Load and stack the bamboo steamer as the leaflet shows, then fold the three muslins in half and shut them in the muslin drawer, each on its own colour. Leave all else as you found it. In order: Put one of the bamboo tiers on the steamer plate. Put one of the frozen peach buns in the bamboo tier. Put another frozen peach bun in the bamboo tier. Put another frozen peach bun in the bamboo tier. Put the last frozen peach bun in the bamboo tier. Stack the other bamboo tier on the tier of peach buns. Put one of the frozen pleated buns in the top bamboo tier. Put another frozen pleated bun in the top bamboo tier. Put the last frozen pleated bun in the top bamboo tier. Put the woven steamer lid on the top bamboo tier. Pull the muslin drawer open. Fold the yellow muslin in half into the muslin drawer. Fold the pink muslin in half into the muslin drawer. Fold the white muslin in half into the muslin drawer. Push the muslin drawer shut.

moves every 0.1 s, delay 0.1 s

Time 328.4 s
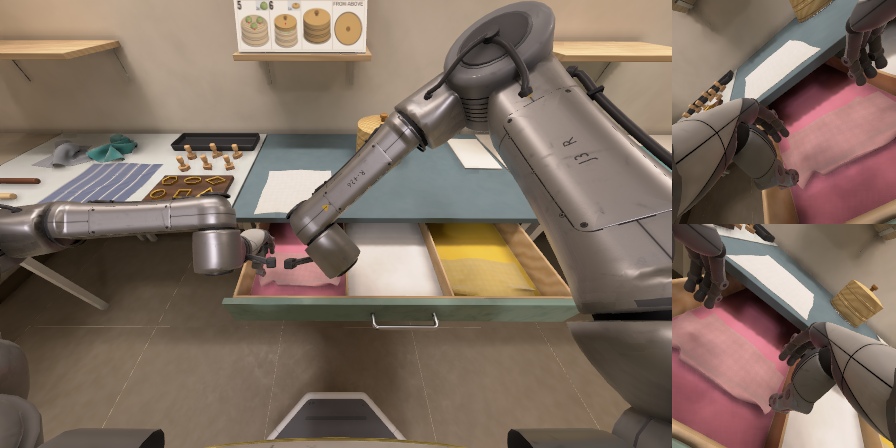C546 R495630338499600505496495600055t513515634i525587635m506587635r489587631e551517328 L452630341500600504500504400049t513482634i525417635m506417635r489416631e369560299 E500546

L503502521497500501500t502490500i500511500m500511500r500511500
L504504523497500502500t502490500i500511500m500511500r500511500
L505506521498500502500t501491500i500511500m500511500r500511500
L505507519498500501500t501492500i500505500m500505500r500505500
L504507516498500501500t500498500i500505500m500505500r500505500
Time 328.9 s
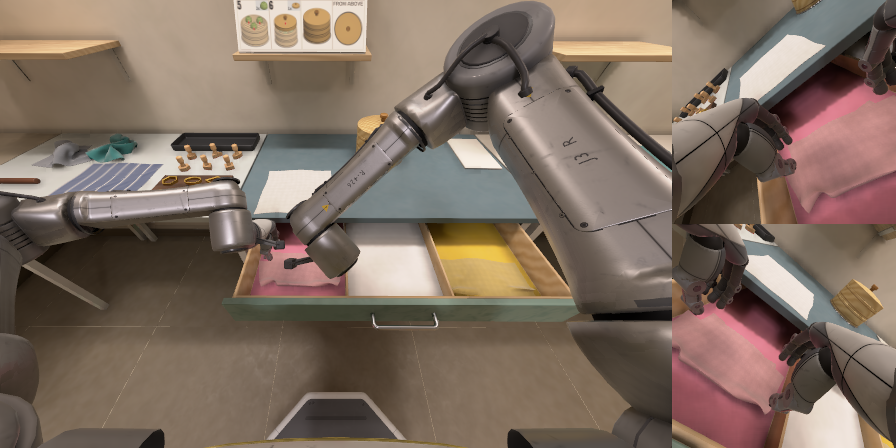C546 R495630338499600505496495600055t513515634i525587635m506587635r489587631e551517328 L454632351497600499500499400019t516467634i525432636m506432635r489432631e373560303 E500546

L502507515497500502500t500497500
L503511512497500502500t500496499i499504499m500502499
L502514511496500502500t500499500i500501500m500501500
L502516508496500502500t500499500i500501500
L502515506497500501500t500494498i500503499m500502499
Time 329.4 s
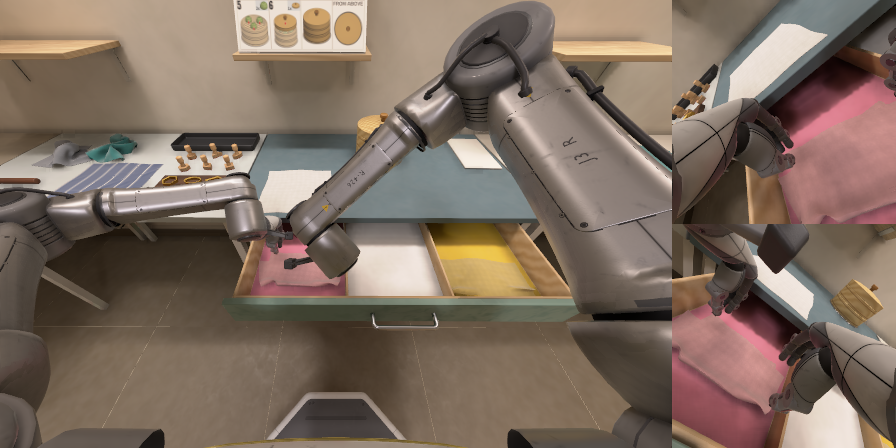C546 R495630338499600505496495600055t513515634i525587635m506587635r489587631e551517328 L455639358494599492500492400009t517462634i525438635m506437635r489436631e378564307 E500546

L502512504t500500501i500499500m500499500
L502508502499500501500t500501501m500499500
L501503500
Lt500501500
hold
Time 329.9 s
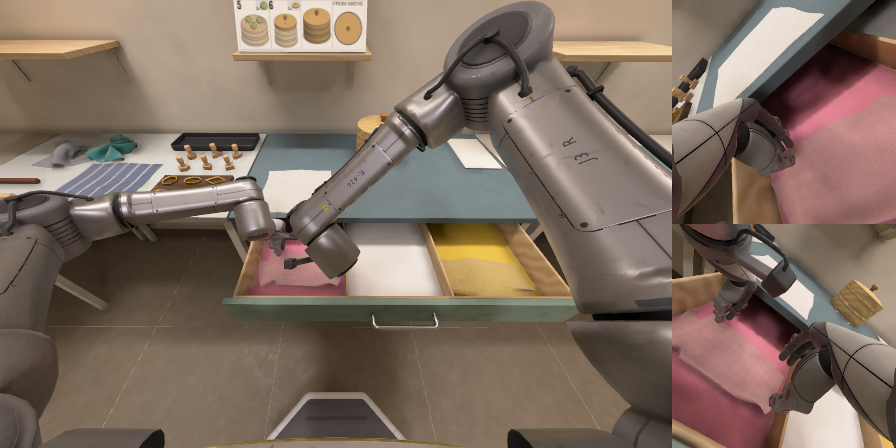C546 R495630338499600505496495600055t513515634i525587635m506587635r489587631e551517328 L455644360492599489500489401009t517462635i525437635m506437635r489436631e380566309 E500546

L501499499
Lt499508500i499510497m500509496r500502500
Lt497517500i498512495m499512494
Lt496526501i498512495m499512494r500501500
Lt495528501i498510495m499511493
Lt496522500i499508495m500511492
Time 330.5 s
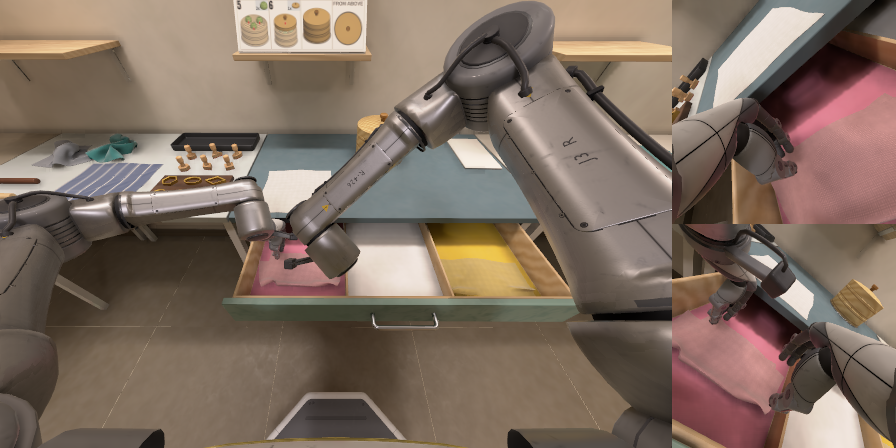C546 R495630338499600505496495600055t513515634i525587635m506587635r489587631e551517328 L455644360492599489500489401014t514478635i523449631m506448630r489438631e380566309 E500546

Lt497517498m501510492
Lt498515497i500503497m501509491
Lt498512497i499503497m500509491
Lt499509498i499503497m500507492
Lt499507498i499502497m499504493
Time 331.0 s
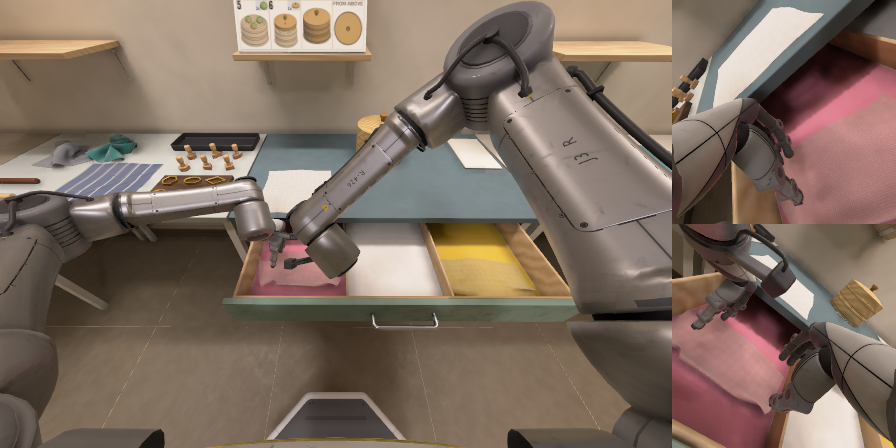C546 R495630338499600505496495600055t513515634i525587635m506587635r489587631e551517328 L455644360492599489500489401032t509509633i522458625m506464616r489438631e380566309 E500546

Lt499507498i499502497m500502495
Li500502497m500501496
Li500502497m500501496
Li500502497m500501496
L500501500i500502497m500500496
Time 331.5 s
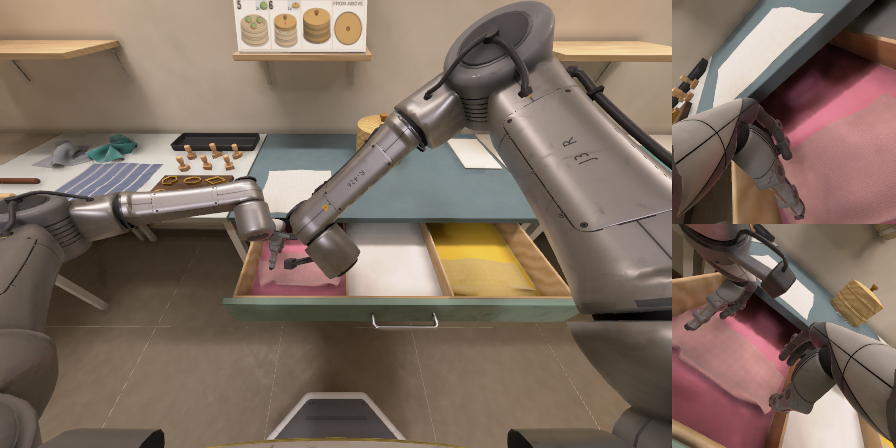C546 R495630338499600505496495600055t513515634i525587635m506587635r489587631e551517328 L455644360492599489500489401037t508518630i521462619m506469606r489438631e380566309 E500546

L500503500i500502497m500500496
L500506499499500500500i500502497m500500496
L500509499498500500500i500501497m500500496
L500511500i500501497m500500496
L500510500499500500500i500501497m500500496
